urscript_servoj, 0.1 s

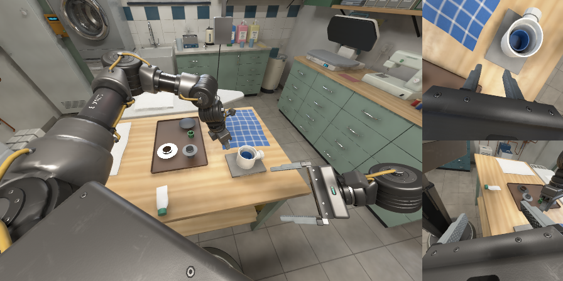R joints 57 40 -42 134 -64 19 -131, 345 -55 261, -26 85 -45, 78 46 42, 110. L joints 100 35 -106 111 -62 -8 -52, 550 177 142, 27 -21 -94, -61 -79 0, 44. Torso joints 806. Base. Camera 123 37 622, 62 31 -72, 45 -90 0
servoj([0.9934, 0.6964, -0.7392, 2.3341, -1.1205, 0.3376, -2.2849]) # right
rq_move(0) # right
servoj([1.7466, 0.6037, -1.8440, 1.9416, -1.0866, -0.1395, -0.9117]) # left
rq_move(152) # left
set_torso([0.806])
set_base([0.000, 0.000, 0.0000])

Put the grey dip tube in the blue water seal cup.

servoj([0.9945, 0.6942, -0.7405, 2.3346, -1.1216, 0.3350, -2.2835]) # right
servoj([1.7420, 0.8001, -1.8571, 2.0659, -1.0397, -0.2041, -0.9713]) # left
rq_move(136) # left
set_base([0.000, 0.000, -0.0006])
